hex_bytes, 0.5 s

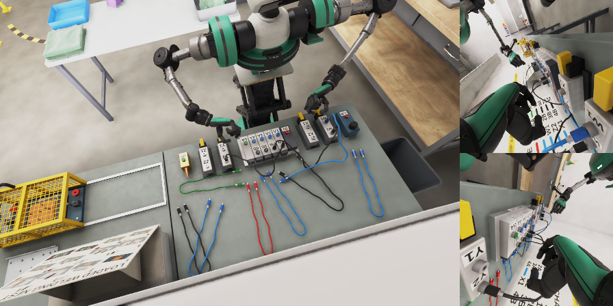R -60 850 493, 44 46 -77, 87 0 50, 11, tips 18 29 106, 17 65 107, 7 43 74, -10 40 66, -21 39 59. L 327 859 618, 1 30 -95, 100 3 2, 11, tips 18 -28 107, 17 -66 108, 6 -43 74, -10 -41 66, -21 -39 59. Base. Camera 992, -8 89 45, 100 9 0

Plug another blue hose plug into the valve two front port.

800800800800800800E2E8008008008008008008008008008008008008008008007F07DA81F80882A7F9E2C800800800800800800800800800800800800800800800800800800
